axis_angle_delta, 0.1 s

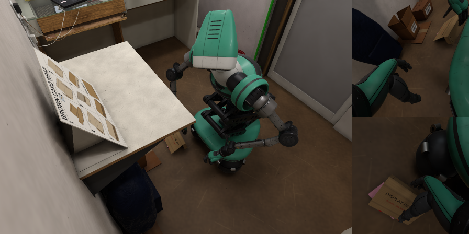R 321 -245 132, 44 -5 -90, -89 10 -44, 95, tips 15 -8 124, 21 101 126, 4 103 125, -13 103 122, -28 101 104. L 304 201 301, -6 6 -100, -82 57 8, 79, tips 15 0 124, 24 -94 125, 6 -94 125, -10 -40 66, -22 -39 60. Base. Camera 915 741 1694, -33 -56 -77, -86 51 -1

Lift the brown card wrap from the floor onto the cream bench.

right position: -0.2 1.0 -2.2; rotation: 0.10 0.98 -0.19 2.6; thumb: 0.0 0.0 0.0; index: 0.0 0.1 0.0; middle: 0.0 0.0 0.0; ring: 0.0 0.0 0.0; little: 0.1 0.1 0.0
left position: 0.0 0.0 0.0; gripper: 7.9; thumb: 0.0 0.0 0.0; index: 0.0 0.1 0.0; middle: 0.0 0.0 -0.1; ring: 0.0 0.0 0.0; little: 0.0 0.0 0.0
base: 0.0 0.0 0.0
